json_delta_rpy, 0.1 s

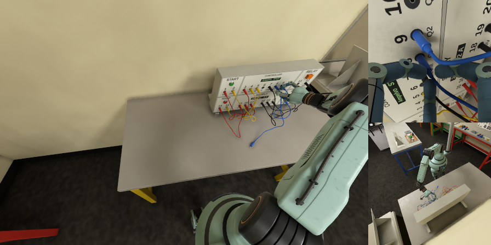R 582 -449 204, 88 24 -41, -47 50 -72, 14, tips 0 -13 132, 14 8 132, -13 8 132. Base. Head -9 54. Camera 40 199 762, 58 -9 -81, -15 -99 0

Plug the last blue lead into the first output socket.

{"arm": {"position": {"x": -0.5, "y": 0.7, "z": -0.6}, "grip": 0.05, "thumb": {"thumb_x": 0.0, "thumb_y": 1.4, "thumb_z": -0.1}, "index": {"index_x": -1.9, "index_y": -1.4, "index_z": -0.1}, "middle": {"middle_x": 2.1, "middle_y": -1.8, "middle_z": -0.7}}}
